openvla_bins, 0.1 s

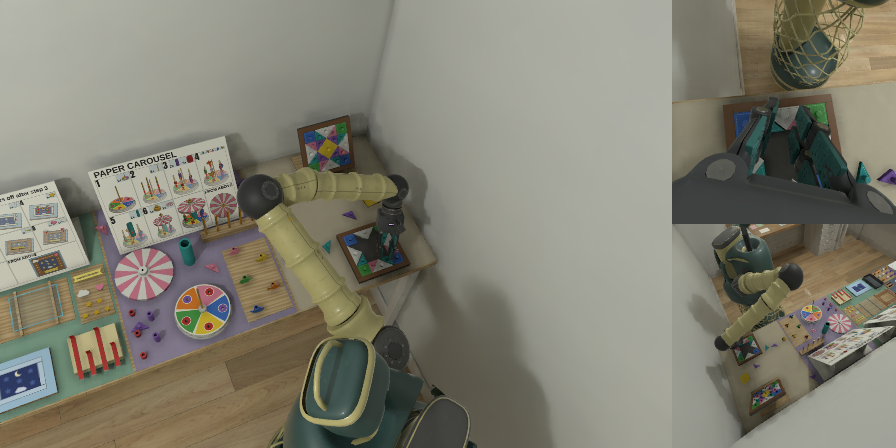R 163 90 1805, -7 87 50, -100 -3 -9, 25. Base. Camera 2452, 10 -51 -85

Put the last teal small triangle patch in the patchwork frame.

112 124 127 133 121 115 56 128 128 128
